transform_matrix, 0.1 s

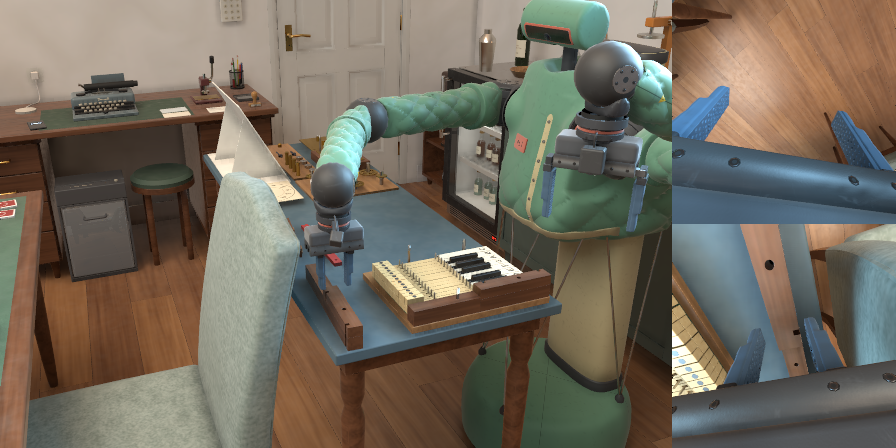R 852 339 904, 0 0 -100, 100 -6 0, 44. L 597 752 1165, 0 0 -100, -64 77 0, 110. Camera 1269 1499 1557, -31 -86 -39, -94 35 -2
right matrix: 0.062 0.998 0.001 0.852 0.998 -0.062 -0.003 0.339 -0.003 0.002 -1.000 0.904; gripper: 0.044
left matrix: -0.766 -0.643 0.005 0.597 -0.643 0.766 0.001 0.752 -0.005 -0.002 -1.000 1.165; gripper: 0.110

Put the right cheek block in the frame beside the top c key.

right matrix: 0.061 0.998 0.002 0.852 0.998 -0.061 -0.003 0.340 -0.003 0.002 -1.000 0.894
left matrix: -0.766 -0.643 0.004 0.597 -0.643 0.766 0.001 0.752 -0.004 -0.002 -1.000 1.165
